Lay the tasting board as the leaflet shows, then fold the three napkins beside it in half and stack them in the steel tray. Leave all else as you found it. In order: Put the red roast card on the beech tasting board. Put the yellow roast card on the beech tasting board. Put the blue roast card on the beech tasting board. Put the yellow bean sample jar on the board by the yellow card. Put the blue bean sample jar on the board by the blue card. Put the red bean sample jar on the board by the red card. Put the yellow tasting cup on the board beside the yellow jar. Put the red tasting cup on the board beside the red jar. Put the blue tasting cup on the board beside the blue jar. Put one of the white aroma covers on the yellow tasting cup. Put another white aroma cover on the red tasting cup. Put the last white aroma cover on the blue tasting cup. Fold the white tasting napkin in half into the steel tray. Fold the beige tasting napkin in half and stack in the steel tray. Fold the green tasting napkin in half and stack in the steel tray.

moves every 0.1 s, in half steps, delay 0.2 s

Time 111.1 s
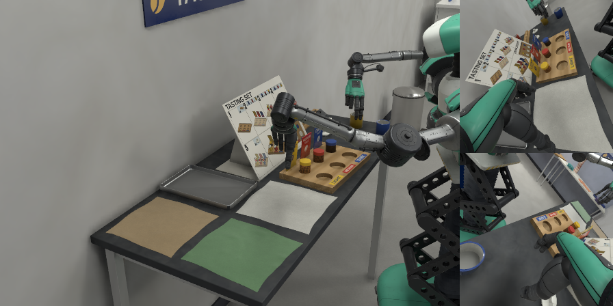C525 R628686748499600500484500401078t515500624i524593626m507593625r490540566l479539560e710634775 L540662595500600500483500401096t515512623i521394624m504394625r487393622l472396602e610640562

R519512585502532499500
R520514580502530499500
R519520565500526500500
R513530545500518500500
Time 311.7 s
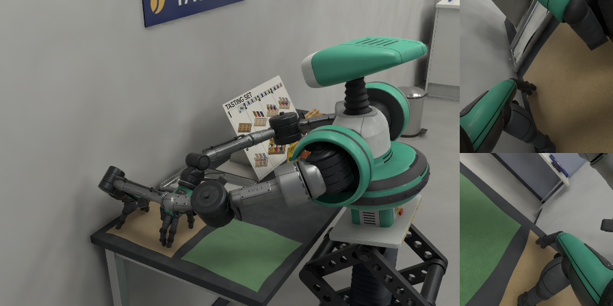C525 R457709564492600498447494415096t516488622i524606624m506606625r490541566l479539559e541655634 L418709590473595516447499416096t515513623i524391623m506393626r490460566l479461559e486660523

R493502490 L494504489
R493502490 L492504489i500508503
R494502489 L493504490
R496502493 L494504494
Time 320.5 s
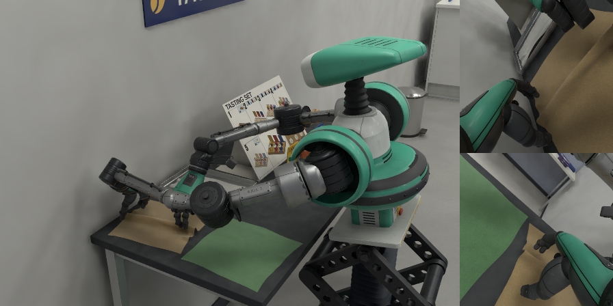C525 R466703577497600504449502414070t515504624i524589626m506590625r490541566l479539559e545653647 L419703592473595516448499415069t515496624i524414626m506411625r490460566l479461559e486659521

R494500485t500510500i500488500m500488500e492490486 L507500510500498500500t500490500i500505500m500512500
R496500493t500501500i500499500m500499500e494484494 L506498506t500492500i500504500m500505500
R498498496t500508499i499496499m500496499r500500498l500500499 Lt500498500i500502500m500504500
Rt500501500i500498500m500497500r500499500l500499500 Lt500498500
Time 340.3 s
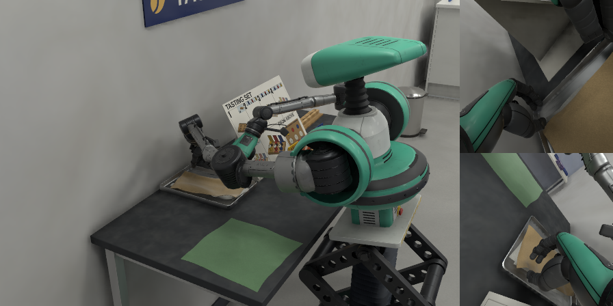C525 R505698641481598507449496414020t515529624i524564625m507564625r490540566l479539559e602648688 L465698664468594513448494415020t515471625i524436625m507436625r490460566l479461560e498654562

R490476456500500496500 L491480455500500496500
R491486453 L491486453500500496500
R489488449501500497500 L490488451
R486488449 L488490452501500497500
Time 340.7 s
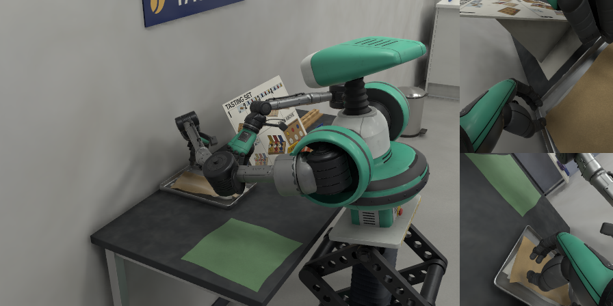C525 R504692633484598508449498414020t515529624i524564625m507564625r490540566l479539559e598646688 L464693656471595514448497415020t515471625i524436625m507436625r490460566l479461560e493654553

R486488449501500497500 L486490453500500496500
R489488449e460490490 L486492453
R490488448499500498500 L486490453498500496500
R491490450499500498500 L487488450
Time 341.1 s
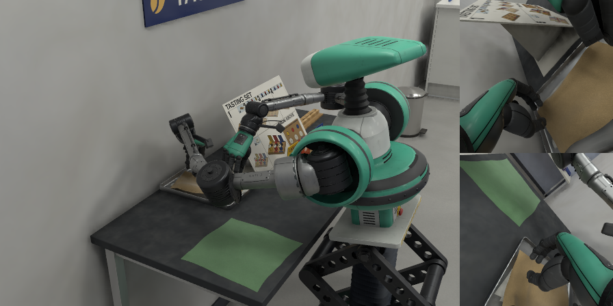C525 R501690622486599508449500414020t515529624i524564625m507564625r490540566l479539559e590646686 L461691646473595514448498414020t515471625i524436625m507436625r490460566l479461560e489656544

R490490451500500496500 L487488450501500497500
R485490451 L489488449500500496500
R485492456 L490490456
R492494468 L491492466
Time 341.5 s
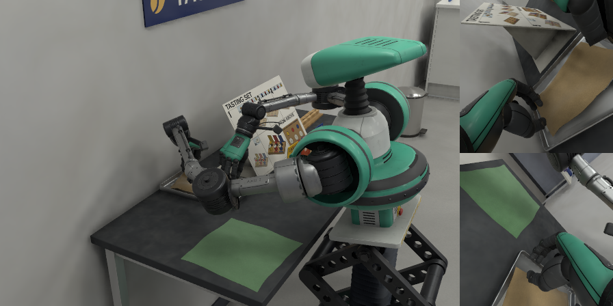C525 R499688612488599508449501414020t515529624i524564625m507564625r490540566l479539559e581644683 L459689635474596515448499415020t515471625i524436625m507436625r490460566l479461560e487657535

R497496481499500498500 L497496481
L501498493
hold
R500498500
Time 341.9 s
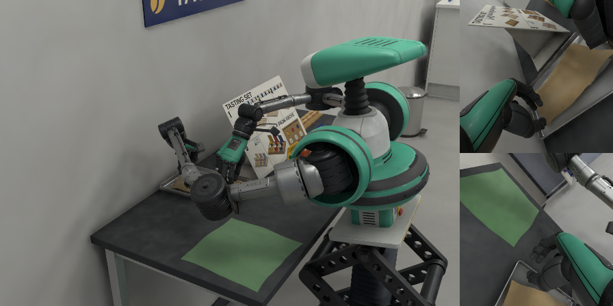C525 R497687606490599508449502414020t515529624i524564625m507564625r490540566l479539559e575644681 L457688629475596514448499415020t515471625i524436625m507436625r490460566l479461560e486658529

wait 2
B499500500
B491502500
B477505500
B462508501
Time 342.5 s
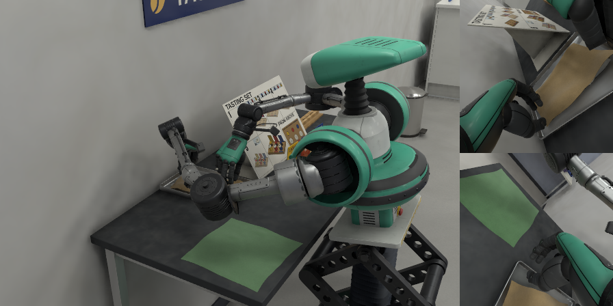C525 R497687606489599508449501414020t515529624i524564625m507564625r490540566l479539559e575644680 L457688629476596514448499415020t515471625i524436625m507436625r490460566l479461560e486658528

B451509501
R510494493 B446510501
R504498498501500502500 B447511500
B454510500
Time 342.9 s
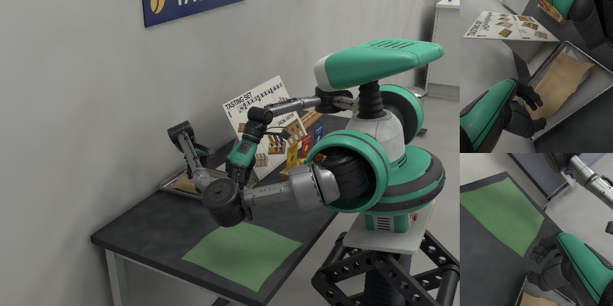C525 R507687597490599508449501414020t515529624i524564625m507564625r490540566l479539559e586644671 L468688620476596514448499414020t515471625i524436625m507436625r490460566l479461560e497657519

B466507500
B482503501
L496504505499500498500
hold
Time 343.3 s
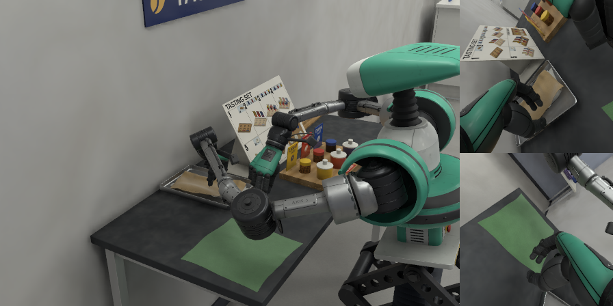C525 R523686583489599508449501414020t515529624i524564625m507564625r490540566l479539559e600644658 L483687606475596514448499414020t515471625i524436625m507436625r490460566l479461560e511658506

hold
hold
hold
hold
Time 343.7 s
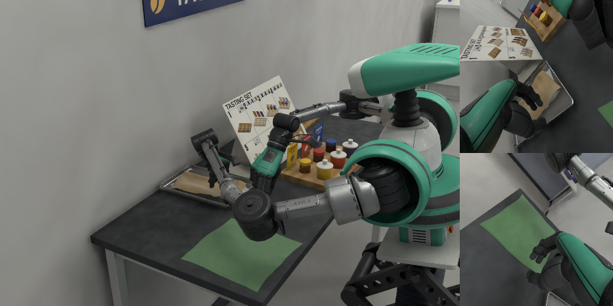C525 R523687583489599508449501414020t515529624i524564625m507564625r490540566l479539559e601644658 L483688606476596514448499414020t515471625i524436625m507436625r490460566l479461560e512658505

hold
R499502494t500499500i500501500m499501500 L499502494499500498500t500501500i500499500m500499500
R502504483t500493500i500507500m499507500 L500502484t500506500i500493500m500493500
R506506469499502498500t500488500i500513500m500513500 L502504470498502496500t500512500i500488500m500488500
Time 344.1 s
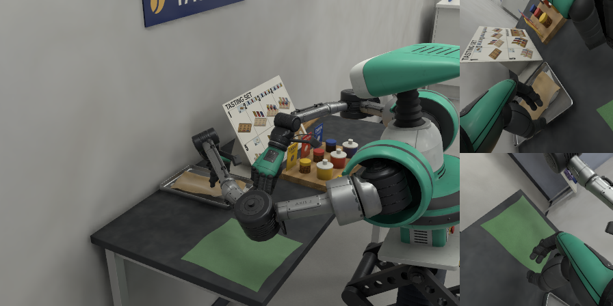C525 R524687583489599508449501414020t515529624i524564625m507564625r490540566l479539559e601644657 L484688606476596514448499414020t515471625i524436625m507436625r490460566l479461560e513658505

R508510460498504496500t500484500i500517500m500517500 L503506460494502494500t500516500i500484500m500484500
R507512449498504496500t500482500i500518500m500518500 L502510449494504492500t500518500i500483500m500483500
R505514438498502496500t500481500i500517500m500517500 L504514444494504492500t500518500i500482500m500482500
R506514435498502496500t500481500i500516500m500517500 L502516436493504490500t500518500i500482500m500482500
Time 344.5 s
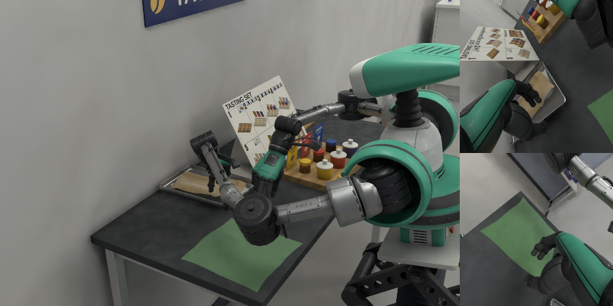C525 R524688577490599507448501415043t515519624i524576626m506576625r490540566l479539559e598645656 L484689600478597512448499415042t515481625i524425625m507425625r490460566l479461560e512658501

R508514434498504496500t500482499i500514500m500517500 L500512432493504490500t500518499i500482500m500482500
R509514436498504496500t500487498i500510499m500514500 L501512434493504490500t500514498i500487499m499486500
R509514436498504496500i500507499e461500466 L503516437493504490500
R506514435497504495500i500505499 L502516440493504490500
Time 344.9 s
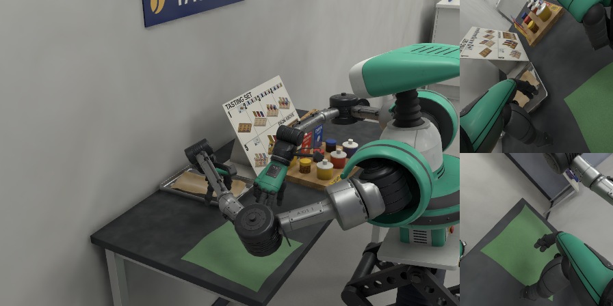C525 R526691564493600506446502416088t515495625i524598626m506598625r490540566l479539559e591646650 L485692587485598508445498416088t515504625i524401625m507402626r490460566l479461560e513660492

R505512434497504495500 L502518440493504490500m500499500
R505514434498504496500 L499518439493502490500
R503518435498504496500 L499522439493502490500e508496464
R496528441 L495528448494502494500
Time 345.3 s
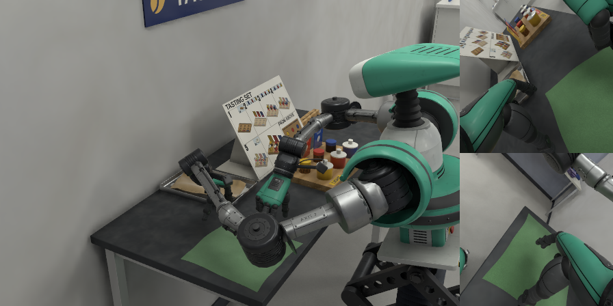C525 R527694551497600505444503417096t515488623i524605625m506606625r490540566l479539559e583647643 L485695574491600504443498418096t515512623i524394624m506394626r490460566l479461560e514661484

R488536452501502497500 L492538459495502498500
R486542469502500499500 L490544473
R489540483 L491538487498500501500
R493530495 L494530494
